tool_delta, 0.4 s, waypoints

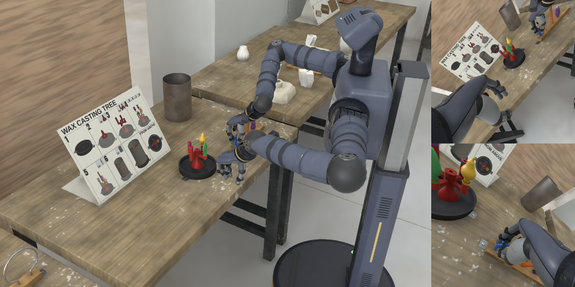R 87 1035 1654, 0 100 0, -84 0 54, 5, tips 14 35 124, 24 55 126, 6 56 125, -10 40 62, -21 40 56. L 61 924 1246, -1 100 0, 66 1 -75, 30, tips 15 -24 124, 24 -69 126, 6 -70 125, -10 -41 66, -21 -39 60. Base. Camera 1887, 0 54 84, 100 0 0

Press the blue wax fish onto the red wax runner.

R500500487500500500495t502515495i498491497m500493497r500500496l500500497 L500500500500500500501t500500500l500500500 B500500500
